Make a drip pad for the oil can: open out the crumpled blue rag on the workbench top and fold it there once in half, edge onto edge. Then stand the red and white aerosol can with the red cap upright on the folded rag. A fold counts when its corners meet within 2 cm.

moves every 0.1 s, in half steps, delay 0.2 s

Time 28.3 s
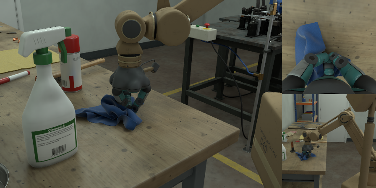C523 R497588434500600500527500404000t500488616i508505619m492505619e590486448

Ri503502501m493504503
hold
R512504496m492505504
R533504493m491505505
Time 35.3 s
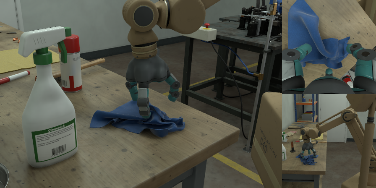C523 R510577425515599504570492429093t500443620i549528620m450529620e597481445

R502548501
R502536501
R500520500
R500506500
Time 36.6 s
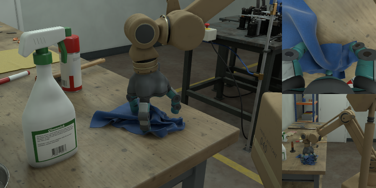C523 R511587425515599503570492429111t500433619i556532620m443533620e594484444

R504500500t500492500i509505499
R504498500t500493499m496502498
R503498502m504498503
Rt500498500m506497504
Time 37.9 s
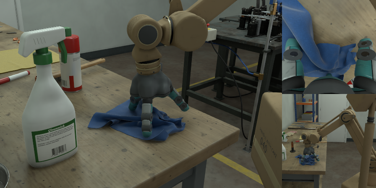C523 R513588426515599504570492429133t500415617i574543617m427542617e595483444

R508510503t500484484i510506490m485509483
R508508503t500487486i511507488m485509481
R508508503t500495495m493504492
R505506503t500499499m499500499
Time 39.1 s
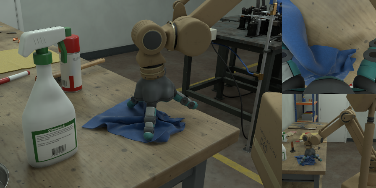C523 R515590427515599504570492429133t500398603i587550604m412551604e595483444

R500446500t500512509
R500468500t500512508m507496506
Rt500511508i499499501m508495507
Rt500511505i497498502m510494507
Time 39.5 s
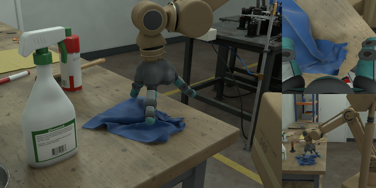C523 R516579427515599504570492429133t500410614i579546613m419547611e600479446

Rt500507503i495497504m511494506
Rt500505501i493496505m510494504
Ri492495504m504498502
Rm502499501
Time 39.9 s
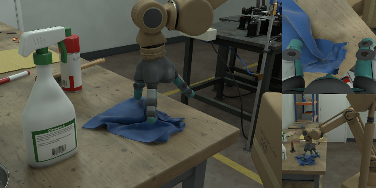C523 R516579427515599504570492429133t500422620i574543617m430541619e600479446

R499498497497498501500t500502501i494496503m504498502
R499496487490490508500t500501500i500500499m502499500
R497496479484484514500t500504500i498499499m504498500
R496494476481482514500t500507499i495497499m506497499
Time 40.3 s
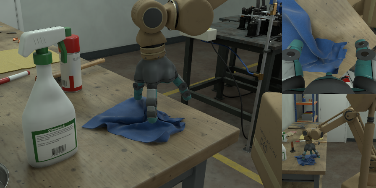C523 R515579426514599502571492430132t500424620i567538621m434538620e601479446

R494494475481480514500t500510499i493496499m508495499
R493496477481480514500t500509499i491495499m507496499
R497496479484484514500t500504500i497498500m503498500
R498496489490492508500t500502500i497498500m502499500
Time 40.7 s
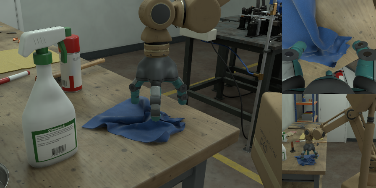C523 R514578421504599490581491442116t500432620i561535620m441534620e604477447

Rt500503500i498499500m503498500
Rt500501500i501500500m500500499
Ri498499500m501500500
R502508501
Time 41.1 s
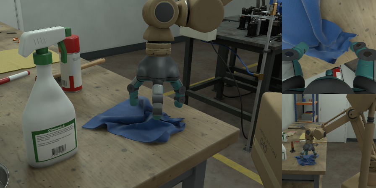C523 R514577419500599484585492448108t500437620i557533620m445532620e606476447

R501532498
R501548498
R500542500
R500528500
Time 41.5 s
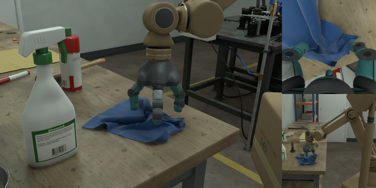C523 R514582418499599484585492447107t500436620i556532620m445532620e604477447

R500514500
hold
hold
Rt500499500i501500500m499500500
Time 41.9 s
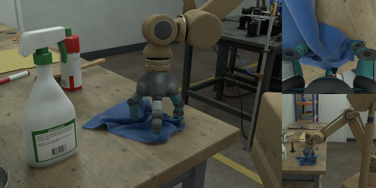C523 R514587418500599485585492447107t500436620i555532620m445532620e601479446

R501502498t500496500i504502500m496502500
R499500497t500492500i508505500m493504500
R499500497t500490500i512507499m491505500
R499502497t500491501i515509498m490506500
Rt500491500i515508495m491505499
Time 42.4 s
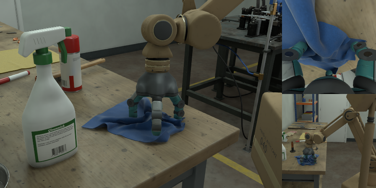C523 R513587418500599485585492447117t500431620i560534620m440534620e600479446

R501500498t500492499i510506495
R499500497t500494498i503502498
Rt500496498i496498502
R499500497t500499499i496498502
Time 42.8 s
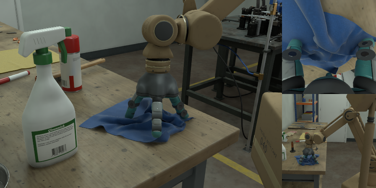C523 R514587418499599485585492447133t500420620i575543616m430540619e601479446

Rt500501500i496498502
Rt500501501
Rt500501501i499499500
hold
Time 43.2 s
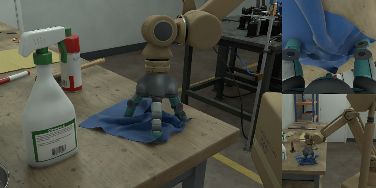C523 R513587417500599485585492447133t500419619i570540619m430540619e600479446

Rt500499499i501501498m499501499
R499504497t500495497i505503495m496502497
R499508494t500492495i509505491m493504495
R500510493t500490493i511507487m491505493
R501512491t500488492i514508485m489506492
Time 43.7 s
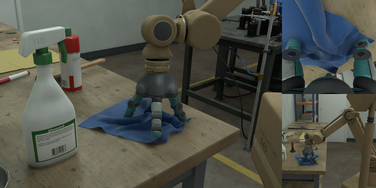C523 R513587417500599485585492447133t500418618i571541619m429541618e600479445

R501510491t500486489i515509483m489506491
R498510492t500485485i517510482m489506490
R498510492i515509481m493504492
R500508493t500496496i503502496
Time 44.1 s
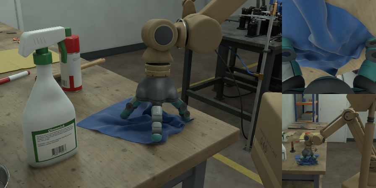C523 R513589415500599485585492447133t500404609i581547609m418547610e599480445

Rt500500499i500500501
Rt500501501i499500501
hold
hold
